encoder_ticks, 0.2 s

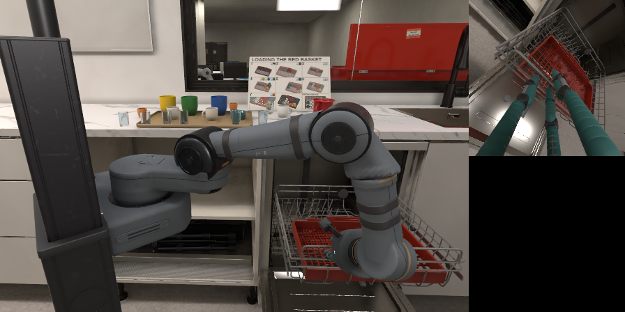R joints 44 19 67 97 36 74 -95, 492 -255 457, 51 64 -57, 35 46 82, 34. Torso joints 590. Base. Camera -113 -624 958, 55 77 -33, 81 -58 0
2549,2268,2807,3155,2455,2890,969,34,590,0,0,2048

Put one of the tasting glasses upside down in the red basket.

2551,2269,2803,3157,2452,2892,969,34,590,0,0,2048
